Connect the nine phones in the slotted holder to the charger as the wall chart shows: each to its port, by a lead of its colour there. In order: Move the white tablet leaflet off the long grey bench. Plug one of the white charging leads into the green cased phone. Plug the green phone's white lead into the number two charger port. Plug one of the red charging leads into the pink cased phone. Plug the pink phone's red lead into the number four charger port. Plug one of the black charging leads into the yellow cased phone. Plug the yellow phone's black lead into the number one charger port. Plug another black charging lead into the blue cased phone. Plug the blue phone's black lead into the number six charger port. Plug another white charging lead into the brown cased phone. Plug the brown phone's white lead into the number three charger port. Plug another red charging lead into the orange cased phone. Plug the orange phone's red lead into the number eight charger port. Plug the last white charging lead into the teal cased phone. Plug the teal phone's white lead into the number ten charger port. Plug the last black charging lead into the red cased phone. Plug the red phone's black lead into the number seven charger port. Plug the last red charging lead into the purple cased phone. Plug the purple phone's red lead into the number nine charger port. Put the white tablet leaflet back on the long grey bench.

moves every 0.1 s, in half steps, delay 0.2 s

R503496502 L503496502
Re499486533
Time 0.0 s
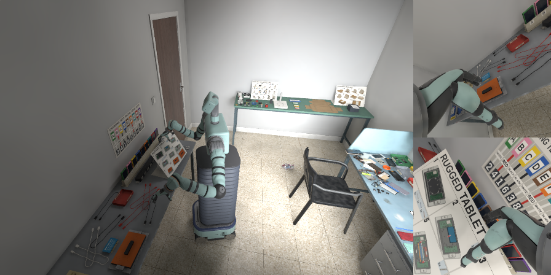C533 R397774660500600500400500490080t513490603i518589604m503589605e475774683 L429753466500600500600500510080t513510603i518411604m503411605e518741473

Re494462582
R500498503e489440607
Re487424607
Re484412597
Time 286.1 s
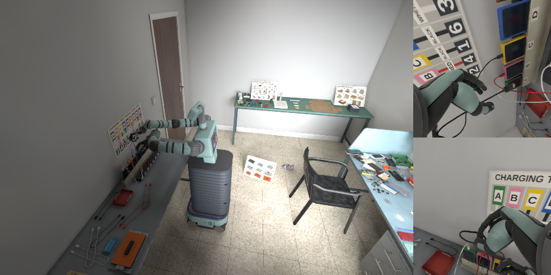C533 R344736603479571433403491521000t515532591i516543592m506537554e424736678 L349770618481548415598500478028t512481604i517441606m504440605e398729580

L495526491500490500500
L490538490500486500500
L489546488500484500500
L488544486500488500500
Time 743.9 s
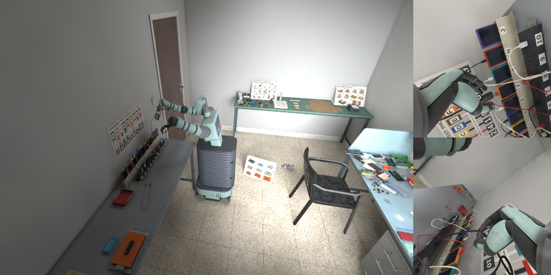C533 R373744710480592467476463410000t515531591i516543592m506537554e434750784 L384780711451549428583501443028t513481604i518441606m503440605e423721665

hold
hold
L500498500499506502500t500499500i500502500m500501500
L498500499499512502500t500494499i500506499m500503499
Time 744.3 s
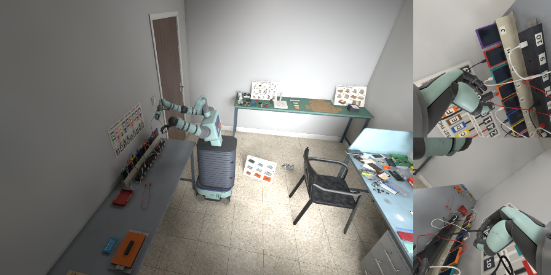C533 R373744710480592467476463410000t515531591i516543592m506537554e434750784 L384780711451549428583501444028t513481604i518441606m503440605e423721665

Lt500498500i500504500m500503500
Lt500496500i500506500m500505500
Lt500497500i500505500m500505500
Lt500496500i500506500m500505500
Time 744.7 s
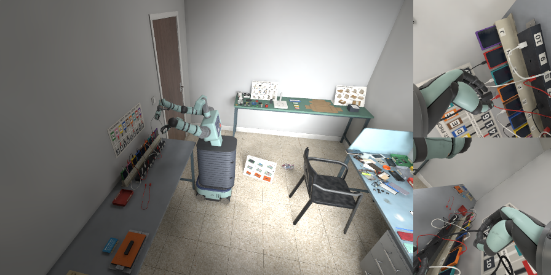C533 R373744710480592467476463410000t515531591i516543592m506537554e434750784 L383780711447548431579501439020t513478604i518446606m503444605e423723662

Lt500497500i500506500m500505500
Lt500497500i500506500m500505500
Lt500496500i500507500m500505500
Lm500505500
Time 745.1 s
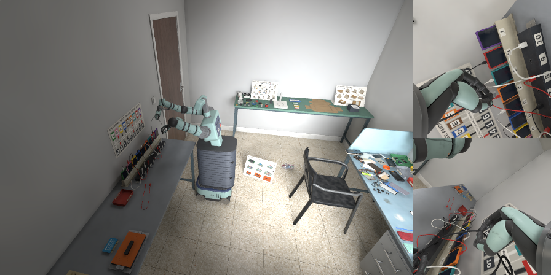C533 R373744710480592467476463410000t515531591i516543592m506537554e434750784 L383780711447548431579501439011t513474604i518452606m503449605e423723662

Lt500501500i500502499m500505500
Lt500499500i499502499
Lt501489497i499508497m500502498
Lt502479492i498514494m501503497
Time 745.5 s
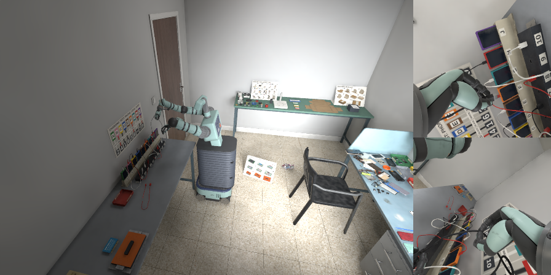C533 R373744710480592467476463410000t515531591i516543592m506537554e434750784 L383780711447548431579501439006t513474605i518456606m503455606e423723662

Lt503474489i498517492m501505496
Lt503476490m501506497
Lm500508496
Lt503479492i497515494m500507497
